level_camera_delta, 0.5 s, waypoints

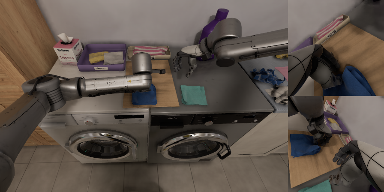R 177 412 506, 0 100 0, -68 0 73, 40, tips 14 23 134, 25 79 135, 7 79 135, -11 79 132. L 2 525 547, 0 100 0, 5 0 -100, 24, tips 15 -30 134, 25 -70 135, 6 -70 135, -11 -70 132. Base. Head 0 49. Camera 549, 0 75 66, 100 0 0

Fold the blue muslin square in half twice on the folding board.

R500500500500500500501t500500500i500500500r500500500 L500483495500501501507t500503500i500497500m500498500r500497500 B500500500
